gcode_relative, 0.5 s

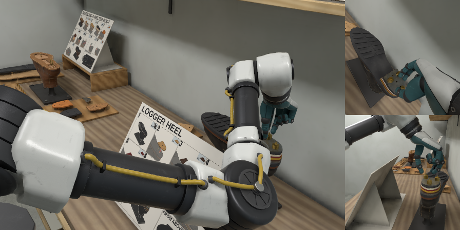R 477 -615 264, 0 0 -100, 86 -50 0, 27, tips 15 26 124, 24 68 125, 6 68 125, -10 40 66, -21 39 59. Base. Camera -267 -396 658, 90 4 -44, 7 -100 4

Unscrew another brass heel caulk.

G91 G1 X-8.0 Y-15.1 Z0.0 A-0.5 B-0.2 C-53.8 S26.8
